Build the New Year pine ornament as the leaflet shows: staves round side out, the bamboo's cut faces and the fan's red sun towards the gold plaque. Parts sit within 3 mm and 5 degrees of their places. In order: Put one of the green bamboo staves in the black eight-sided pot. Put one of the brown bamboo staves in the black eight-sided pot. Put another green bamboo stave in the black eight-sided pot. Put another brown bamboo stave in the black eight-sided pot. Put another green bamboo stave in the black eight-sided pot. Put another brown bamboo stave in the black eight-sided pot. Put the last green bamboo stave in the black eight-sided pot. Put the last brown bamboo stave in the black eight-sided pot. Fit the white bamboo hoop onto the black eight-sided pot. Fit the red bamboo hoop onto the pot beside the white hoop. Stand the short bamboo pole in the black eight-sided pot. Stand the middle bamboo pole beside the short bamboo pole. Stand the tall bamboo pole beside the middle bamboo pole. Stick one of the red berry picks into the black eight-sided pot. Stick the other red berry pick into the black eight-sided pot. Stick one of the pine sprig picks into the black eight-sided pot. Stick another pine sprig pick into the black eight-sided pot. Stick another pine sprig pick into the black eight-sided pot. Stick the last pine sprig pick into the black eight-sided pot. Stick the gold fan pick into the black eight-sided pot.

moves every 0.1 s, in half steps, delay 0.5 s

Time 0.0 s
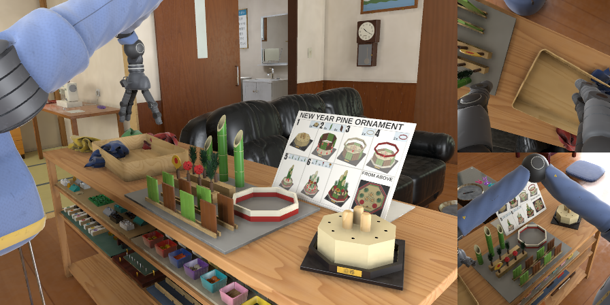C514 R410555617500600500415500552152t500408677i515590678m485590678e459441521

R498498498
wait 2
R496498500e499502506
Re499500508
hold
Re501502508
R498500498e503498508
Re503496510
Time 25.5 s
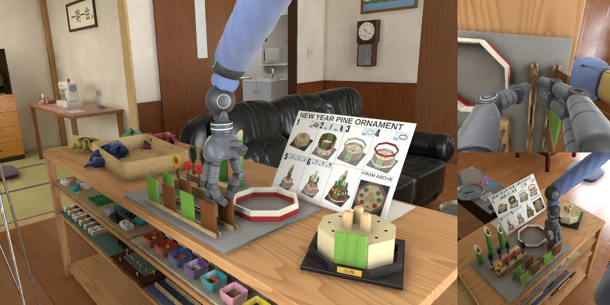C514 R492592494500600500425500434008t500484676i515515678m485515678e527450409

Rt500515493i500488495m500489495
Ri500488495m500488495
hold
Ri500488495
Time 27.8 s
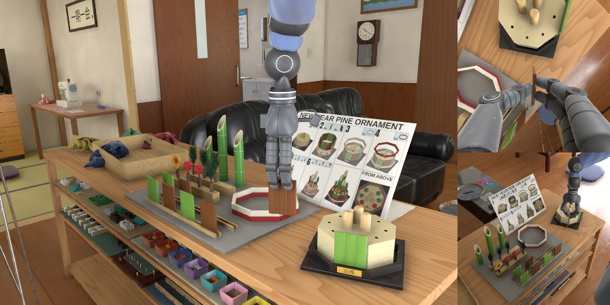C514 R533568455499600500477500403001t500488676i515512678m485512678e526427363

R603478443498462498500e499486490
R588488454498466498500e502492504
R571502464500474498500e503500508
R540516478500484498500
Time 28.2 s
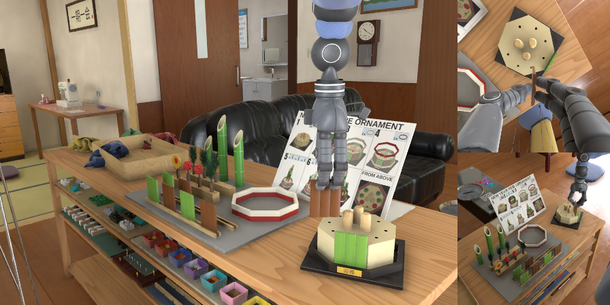C514 R552564442499600500504500400001t500488676i515512678m485512678e524424354

R515522491
R500516498498498498500
hold
hold
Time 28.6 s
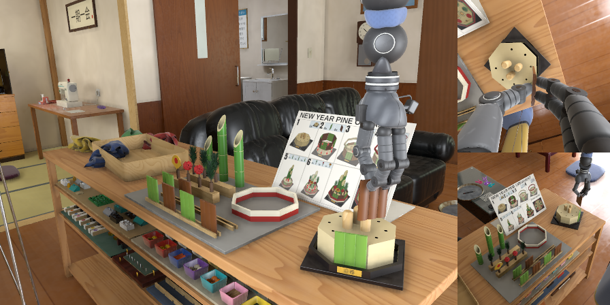C514 R573562431499600500529501404001t500488676i515512678m485512678e523421352

hold
hold
hold
hold
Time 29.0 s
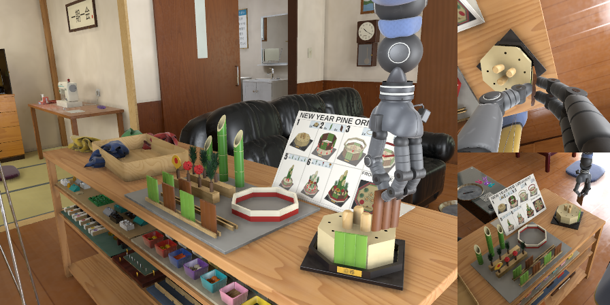C514 R577566429499600500534500406001t500488676i515512678m485512678e523422354

R496508504496498498500
R497522506492498497500
R497538506494498497500
R498550502
R496558502506500501500
R494556503510500503500
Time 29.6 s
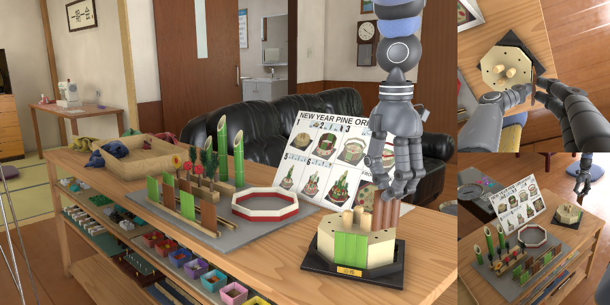C514 R577566429500600499534500406001t500488676i515512678m485512678e524422355

R496544500510500501500
R496532502508500501500
R496522500
R496518500
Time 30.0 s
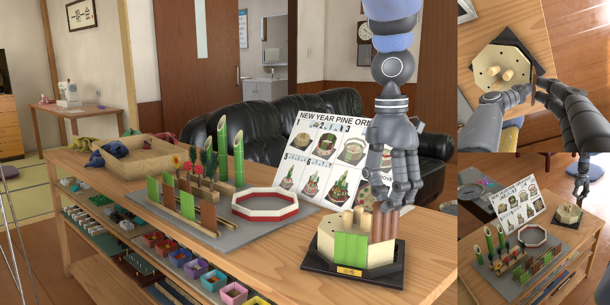C514 R577575430501600496536496407001t500488676i515512678m485512678e525427360

R496518500500500498500
R496518502498500498500
R498516502496500496500
R498512502494500497500
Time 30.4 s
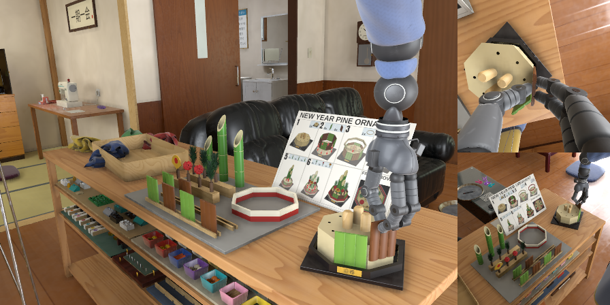C514 R577585431498600502536502407001t500488676i515512678m485512678e525432360

R496506500
hold
hold
R496496500
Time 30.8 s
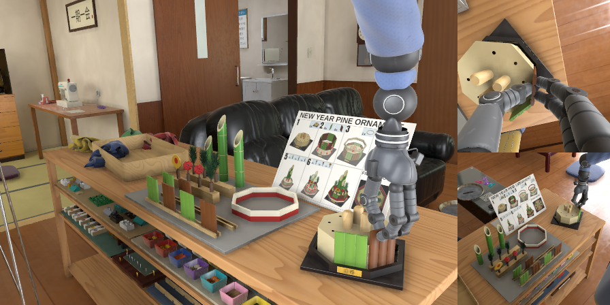C514 R577589431499600501536501407001t500488676i515512678m485512678e526434363

Rt500511495i500491496m500491496
Rt500504499i500497499m500497499
Rt500499500i500501500m500501500
Rt500498500i500502500m500502500
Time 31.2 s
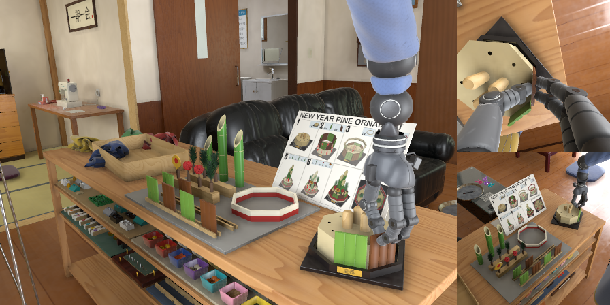C514 R577591431500600498536498407001t500488676i515512678m485512678e526434365

Rt500497500i500503500m500503500
Rt500496500i500504500m500504500
Rt500495500i500504500m500505500
Rm500503500
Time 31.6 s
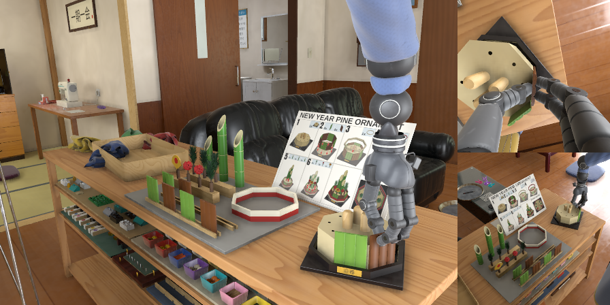C514 R577591431500600498536498407002t500487676i515512678m485512678e526434365

hold
hold
hold
hold
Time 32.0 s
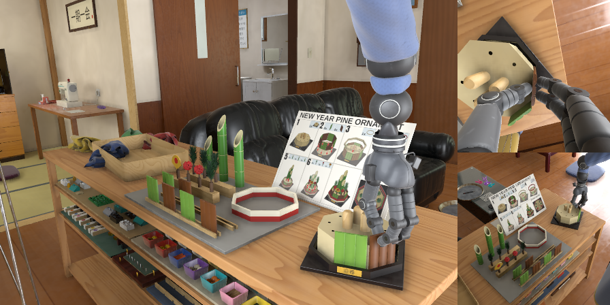C514 R577591431500600499536498407010t500483677i515516678m485516678e526434365

hold
R498474500e500486498
R494450501500502500500t500498500i500502500m500502500
R483430510500516500500
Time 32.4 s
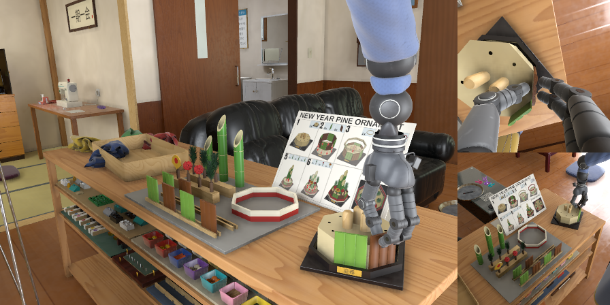C514 R577591431500600499536498407015t500480677i515518678m485518678e526434365

R468430519498532500500t500498500m500502500
R455452532500550500500
R443482539500562500500
R437496542500568500500
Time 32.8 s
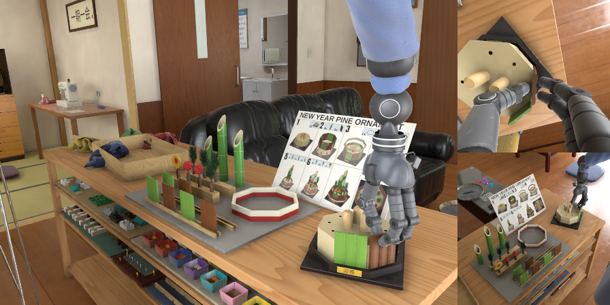C514 R577588431500600499535498406015t500480677i515518678m485518678e526431363

R435498542500568500500e501512506
R435496540500570502500
R435496540500570502500
R435496540500568500500
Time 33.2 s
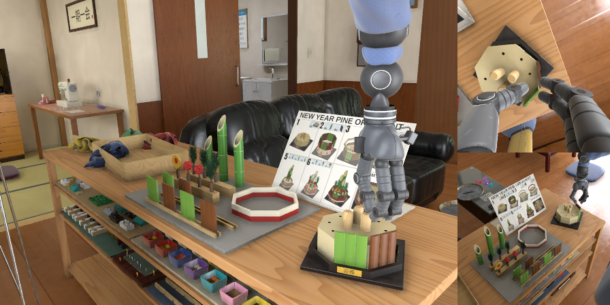C514 R570577435501600499509499400019t500478677i515520678m485520678e525429359

R437496540500568500500
R437496542502568500500e501516508
R435496540502568500500e501516510
R437496540500568500500e503512516
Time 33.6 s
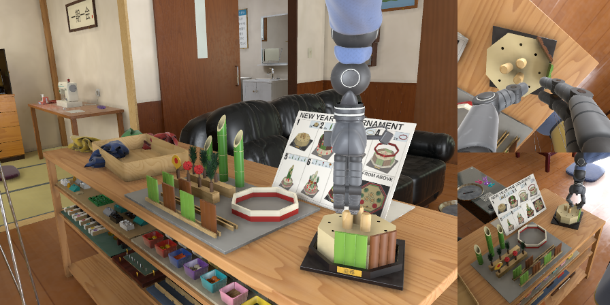C514 R558577443500600498465498406019t500478677i515520678m485520678e525431360

R437498540500568502500
R437496542500568500500
R435496540500570500500
R435496540500570500500
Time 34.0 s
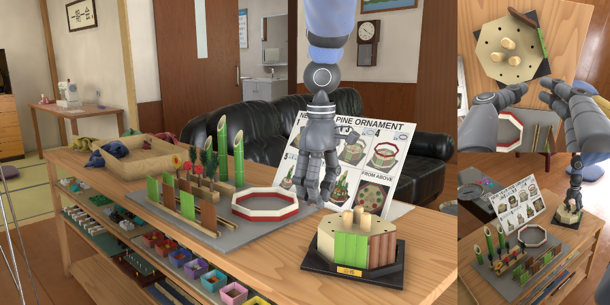C514 R544576452499600499421499439019t500478677i515520678m485520678e525435363

R435496538500568500500e502518520
R437496540502568500500e502514524
R437498540500568500500
R435496540500568500500
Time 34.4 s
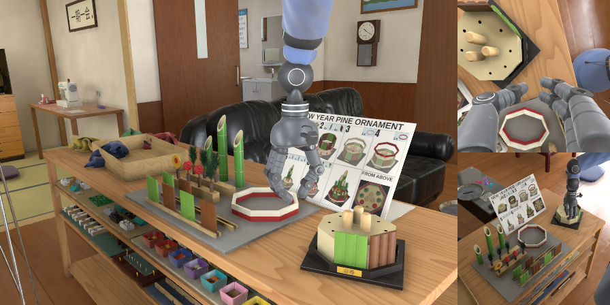C514 R531576461499600500401499485019t500478677i515520678m485520678e526439368

R437496540500568500500
R435498540500568500500
R437496540500568500500e501522532
R435496542502568500500e501518534
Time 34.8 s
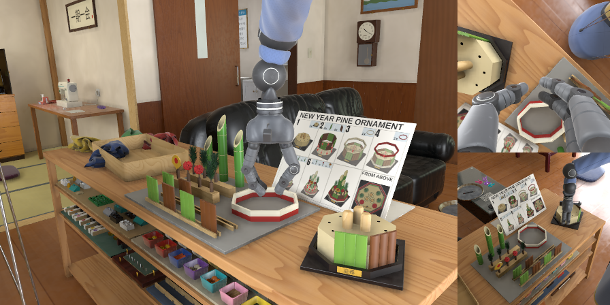C514 R518576469499600500406499535019t500478677i515520678m485520678e527442374

R437496540500568500500e499522538
R435496540500568502500e498524540
R435496540500568502500e498522540
R437498540500570500500e496524545
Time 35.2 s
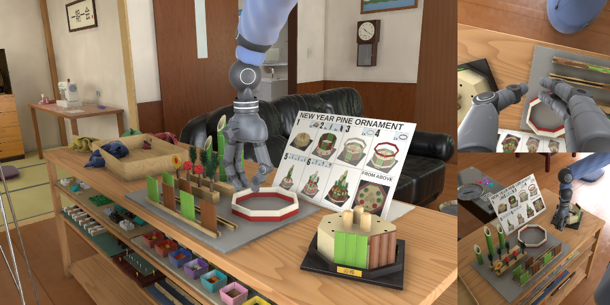C514 R507576476500600500430500571019t500478677i515520678m485520678e527446380

R437498540500570500500e496520547
R435496542500568500500e499498560
R435496540500568500500e499494560
R435496540500568500500e495508555
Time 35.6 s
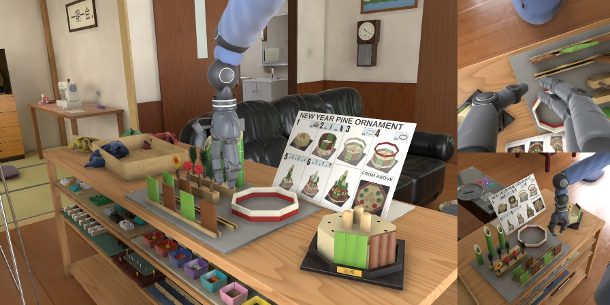C514 R493575484500600501472499596019t500478677i515520678m485520678e527451391

R437498540500568500500e495506555
R445506537500562500500e495496557
R454516530500550500500e492504547
R469526517500532500500
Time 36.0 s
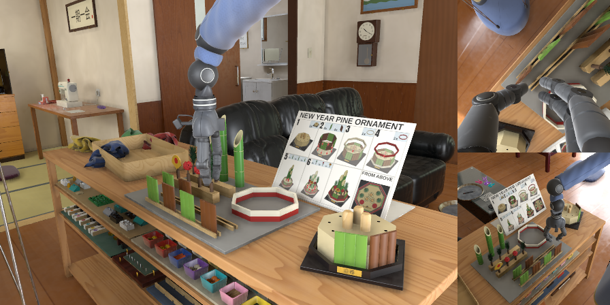C514 R479575494500600500528500596019t500478677i515520678m485520678e527453408

R484530505500514500500
R494518501
hold
hold
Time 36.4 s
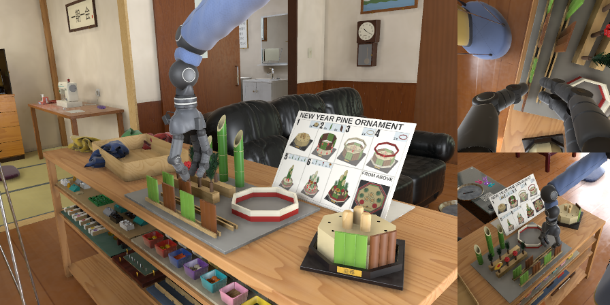C514 R468575501500600500565500576019t500478677i515520678m485520678e525454419

R496498500
hold
hold
hold
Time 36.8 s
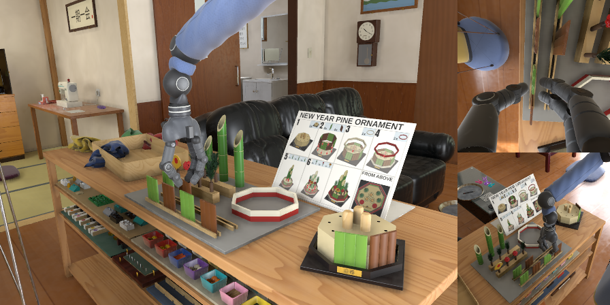C514 R465581503500600500575500566019t500478677i515520678m485520678e523458423

hold
R498514500
R498528500
R498538498
R498538500
R498532500
R498522500500502500500e499508490
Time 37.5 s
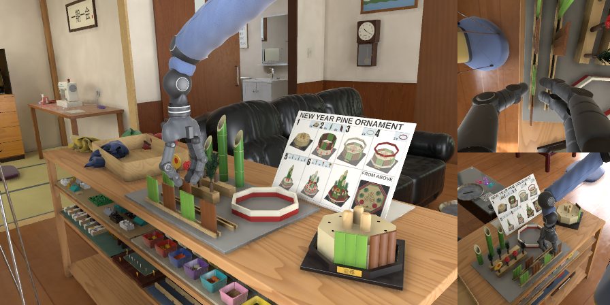C514 R464581503500600500575500566019t500478677i515520678m485520678e523458423

R498508500
hold
R496498500
Rt500505500i500494500m500495500
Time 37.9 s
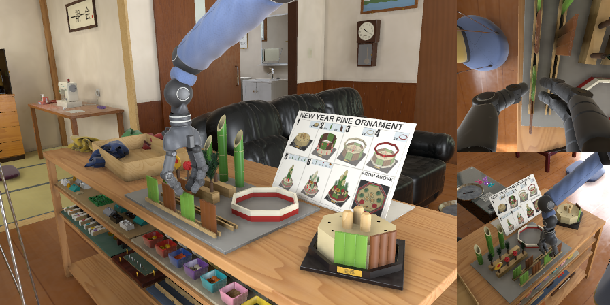C514 R464589503500600500575500566019t500478677i515520678m485520678e522463423

hold
Rt500505500m500495500
Rt500505500i500494500m500495500
Rt500505500i500494500m500495500
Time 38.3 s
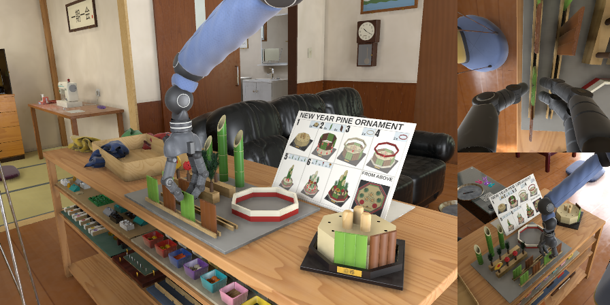C514 R465591503500600500576500565019t500478677i515520678m485520678e522464423

Rt500505500i500494500m500495500
Rt500500499i500499500m500495500
Rt500506497i500495497m500496498
Rt500511494i500491495m500492496
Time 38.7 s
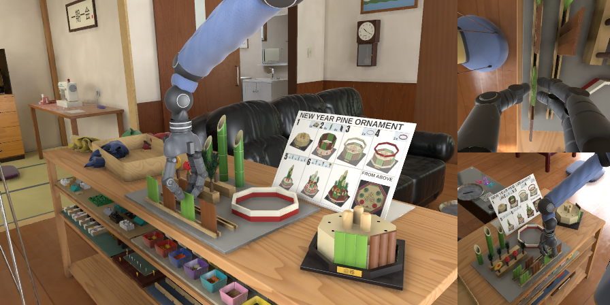C514 R464591503500600500576500565009t500483677i515515678m485515678e522464423

Rt500517493i500487494m500490495
Ri500488495
R498498500
hold
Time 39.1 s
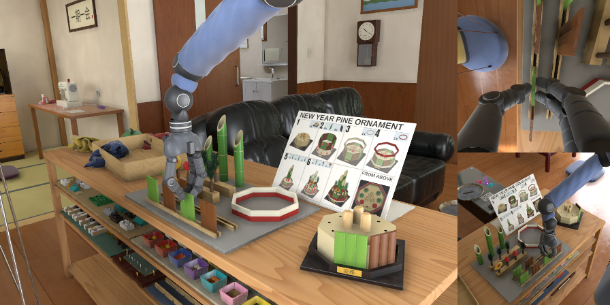C514 R464591503500600500576500565004t500485677i515512679m485512679e522463423

hold
R498476500
R498448500
R502420500500498500500
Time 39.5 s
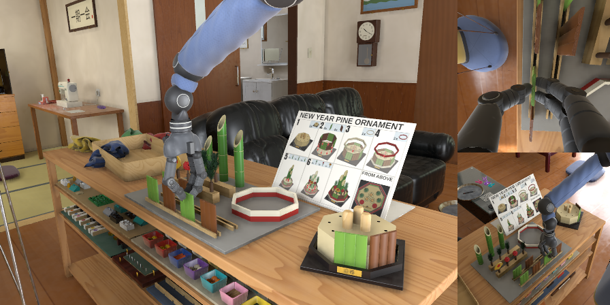C514 R465591503500600500576500565001t500487676i515511678m485511678e522464423

R512404495500492500500e520438476
R539398489500482500500e524424458
R567406482498472500500e525424440
R594434474498460500500e521436420
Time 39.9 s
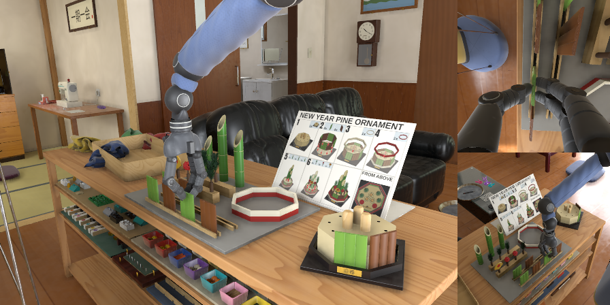C514 R465588503500600500576500565001t500487676i515511678m485511678e523461423

R612462468498452500500
R619484463498450500500
R621492461498448500500
R619496458500448498500e503472419
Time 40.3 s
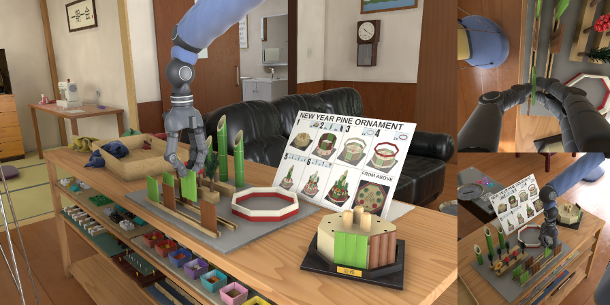C514 R471569501500600501570499572001t500487676i515511678m485511678e527447416

R616494454500448498500e501470424
R616494450500446498500e498476430
R614494446500446500500e496480434
R614494444500448498500e497476438
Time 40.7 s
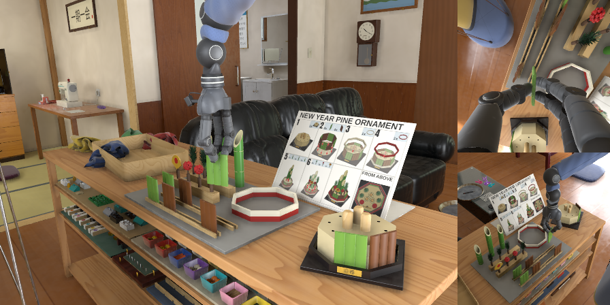C514 R494562495499600500541500591001t500487676i515511678m485511678e529439399

R611494442500448498500
R611492440500446498500
R609492438500446498500
R607494434500448498500e495486462
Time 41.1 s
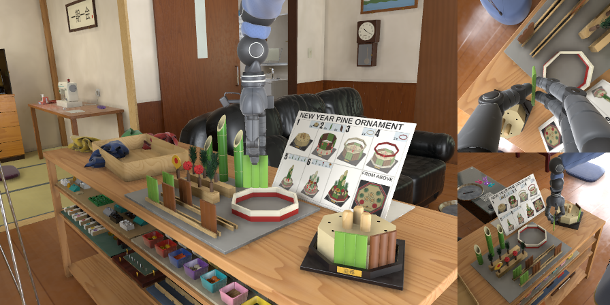C514 R517562486499600500508500600001t500487676i515511678m485511678e530434389

R605494433500448498500e495482468
R604494429500446498500e496482472
R600496427500446498500
R600494423500448498500
